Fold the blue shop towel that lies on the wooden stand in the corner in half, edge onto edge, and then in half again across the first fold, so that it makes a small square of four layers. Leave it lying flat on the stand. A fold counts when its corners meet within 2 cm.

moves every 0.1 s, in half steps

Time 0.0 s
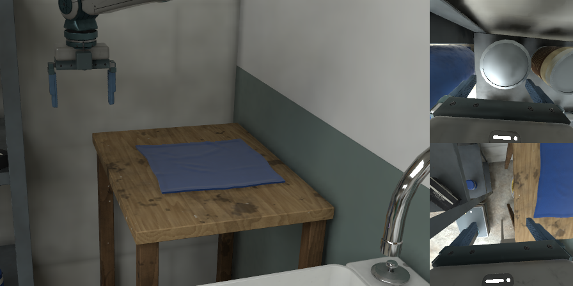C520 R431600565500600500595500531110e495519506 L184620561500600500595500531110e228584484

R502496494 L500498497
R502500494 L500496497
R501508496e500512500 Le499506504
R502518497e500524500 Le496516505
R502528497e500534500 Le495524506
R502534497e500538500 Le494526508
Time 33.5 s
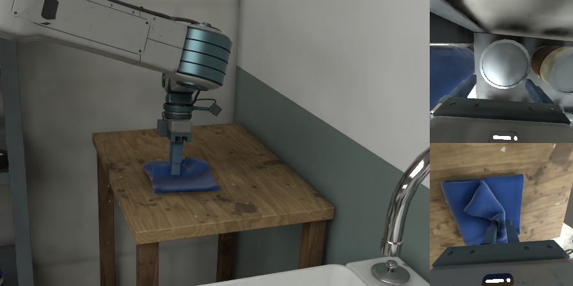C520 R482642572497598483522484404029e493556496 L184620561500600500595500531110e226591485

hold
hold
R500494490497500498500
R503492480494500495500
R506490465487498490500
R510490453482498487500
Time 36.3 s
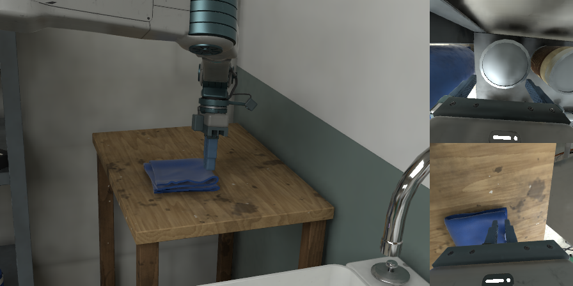C520 R502637568497598479523480405015e496541500 L184619561500600500595500531110e226591485

hold
hold
R499496494
hold
hold
hold
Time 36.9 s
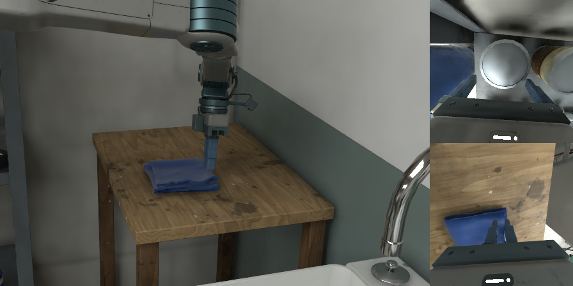C520 R502637568497598479523480405015e496540500 L184620561500600500595500531110e226591485

R499508494
R498522496
R498534496
R498536496
R498530496
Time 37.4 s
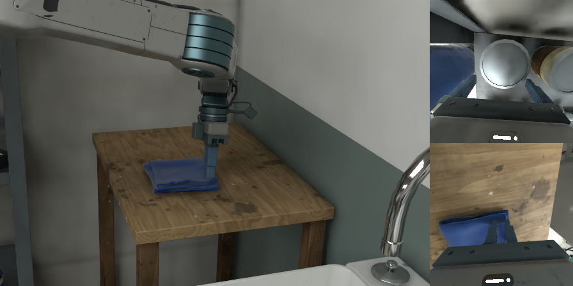C520 R502643568497598479522480405015e495550497 L184619561500600500595500531110e226591485

R498520496
R498510496
hold
hold
hold
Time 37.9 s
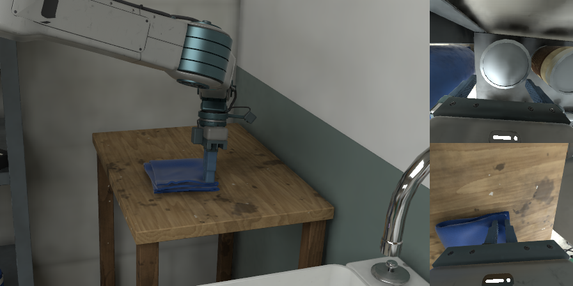C520 R502645568497598479523480405015e494555496 L184620561500600500595500531110e226591485

R500482497497500500500
R495466496496500499500
R484450491489500494500
R466444485483498490500
R442450474481498486500
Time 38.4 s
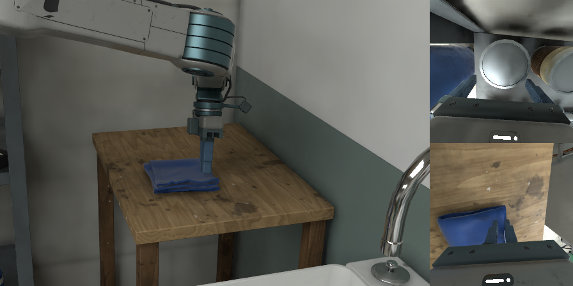C520 R498638567500596472522473406015e495550498 L184619561500600500595500531110e226591485

R421462465481498486500
R408478459485498486500
R404492458490498487500
R412508461495498486500
R422524467500498487500
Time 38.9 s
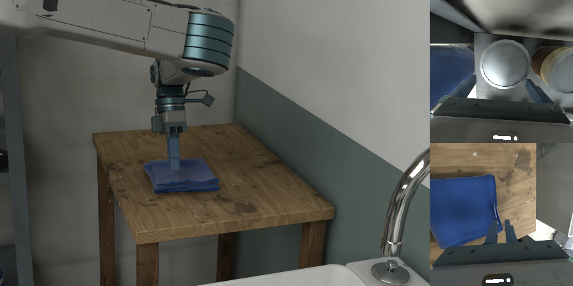C520 R481636559511593464520463409015e495550497 L184620561500600500595500531110e226591485

R448536476502498491500
R471542486504498495500
R489538492504500498500
R495530496
R497516498503500500500
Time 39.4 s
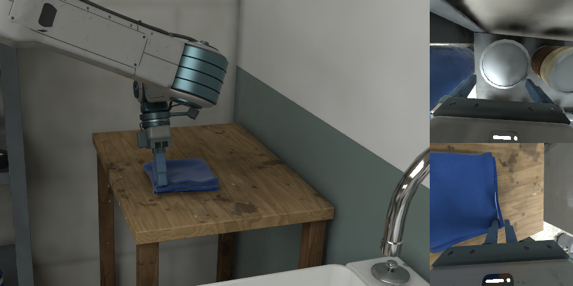C520 R475644557514593466520464409014e492563493 L184620561500600500595500531110e226591485

hold
R500500497
R500500497
hold
hold
R500482497
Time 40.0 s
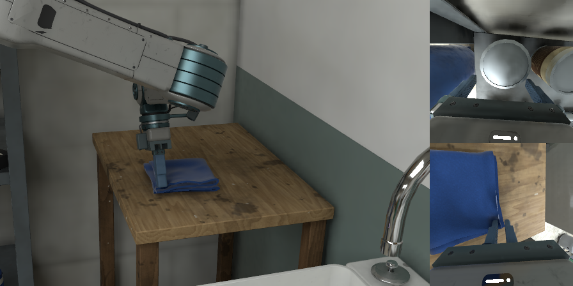C520 R475644557514593467520464409014e491564493 L184620561500600500595500531110e226591485

R500462500498500499513
R504436511
R510418527501500498531
R517408550506500499500
R523406572508500499532
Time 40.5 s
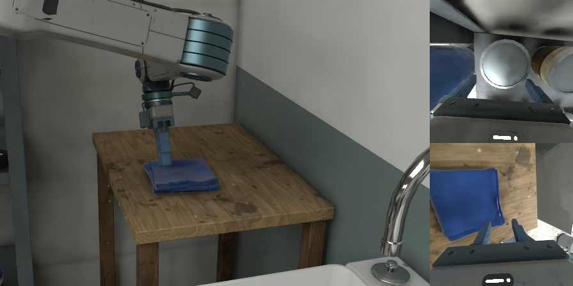C520 R477631563515593468519465408056e494552497 L184620561500600500595500531110e226591485

R528410589510500500500
R531416596512500501500
R532426597513500502500
R530434593514500501500
R524446578512500501500
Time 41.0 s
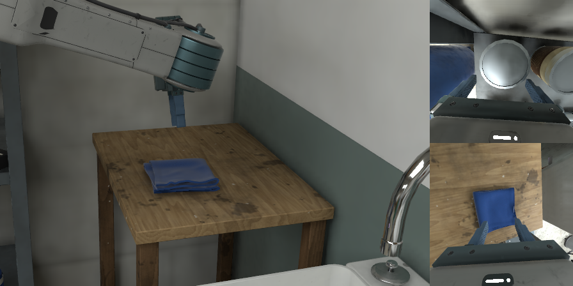C520 R484615583514596476519474406059e490559505 L184619561500600500595500531110e226591485

R518458559509500502500
R511474536
hold
hold
hold
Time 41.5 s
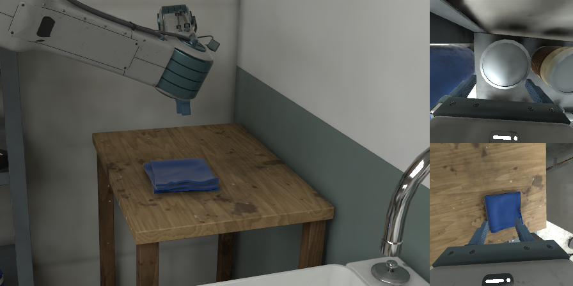C520 R486611590513597478520476405059e485564511 L184620561500600500595500531110e226591485

hold
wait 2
R498496499
R498496499501500498500
hold
hold
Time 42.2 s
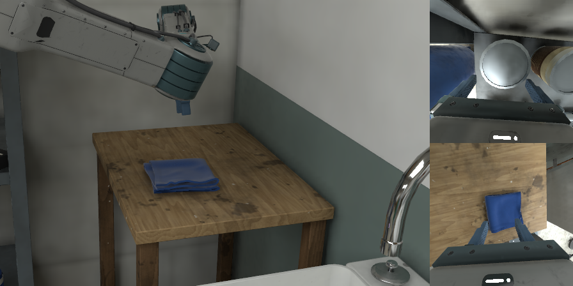C520 R486611590513597479520477405059e485564511 L184620561500600500595500531110e226591485

hold
hold
hold
hold
hold
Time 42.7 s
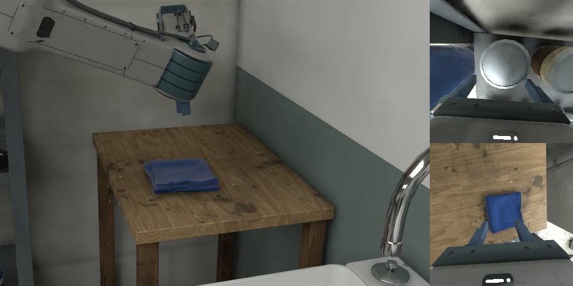C520 R486611590514597479520477405059e485564511 L184620561500600500595500531110e226591485

hold
hold
hold
hold
hold
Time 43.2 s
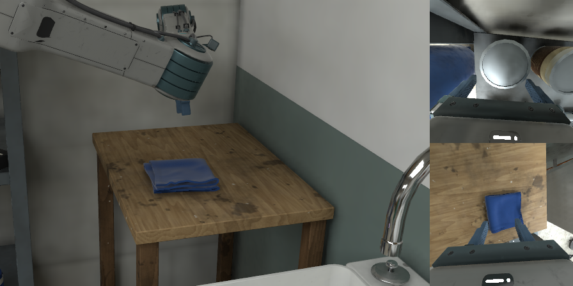C520 R486611590514597479520477405059e485564511 L184620561500600500595500531110e226591485

done
